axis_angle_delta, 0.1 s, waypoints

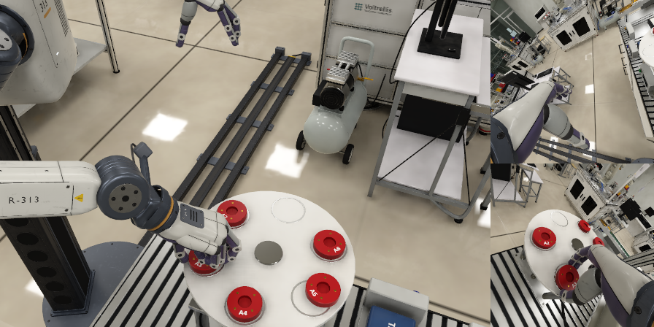R 422 -476 1117, 0 0 -100, 100 0 0, 53, tips 15 10 124, 24 79 126, 6 77 126, -10 41 66, -21 39 60. L 449 -52 1289, 0 0 -100, -100 0 0, 96, tips 15 12 123, 21 -106 124, 4 -106 125, -13 -107 122, -28 -104 102. Base. Camera 451 -916 1746, 6 72 -69, 100 -9 0

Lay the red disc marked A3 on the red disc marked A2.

right position: 0.0 0.0 0.0; gripper: 3.5; thumb: 0.1 1.7 -0.2; index: -0.1 -1.0 -0.1; middle: 0.0 -0.7 -0.2; ring: 0.0 0.0 -0.5; little: 0.1 0.0 -0.3
left position: 0.0 0.0 0.0
base: 0.0 0.0 0.0
